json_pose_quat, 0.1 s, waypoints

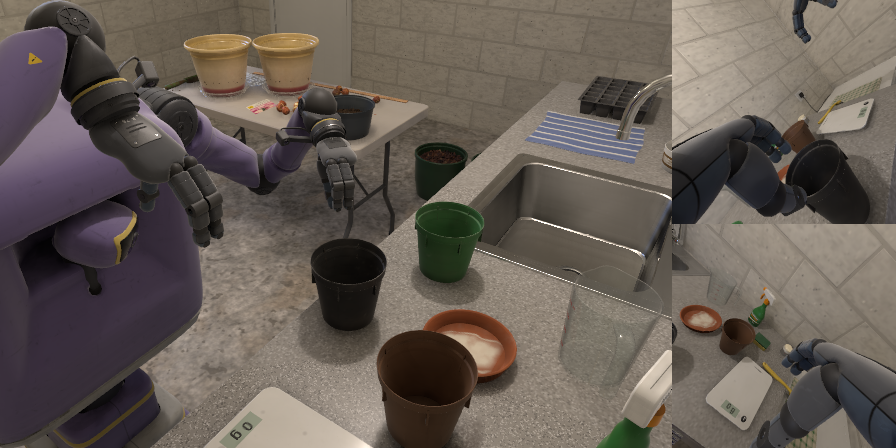R 414 7 342, 0 0 -100, 100 0 0, 83, tips 17 -11 104, 26 92 107, 7 92 107. L 385 349 187, 36 -28 -89, -73 51 -45, 42, tips 17 -11 106, 26 -69 107, 7 -69 107. Camera 835 -276 634, -49 68 -54, 81 58 -1
{"right": {"position": [0.414, 0.007, 0.342], "rotation": [0.000, 0.707, 0.707, -0.001], "gripper": 0.083, "thumb": [0.017, -0.011, 0.104], "index": [0.026, 0.092, 0.107], "middle": [0.007, 0.092, 0.107]}, "left": {"position": [0.385, 0.349, 0.187], "rotation": [0.096, -0.448, 0.863, -0.211], "gripper": 0.042, "thumb": [0.017, -0.011, 0.106], "index": [0.026, -0.069, 0.107], "middle": [0.007, -0.069, 0.107]}}

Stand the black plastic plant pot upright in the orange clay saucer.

{"left": {"position": [0.390, 0.343, 0.171], "rotation": [0.103, -0.428, 0.869, -0.226], "gripper": 0.043, "index": [0.026, -0.070, 0.107]}}
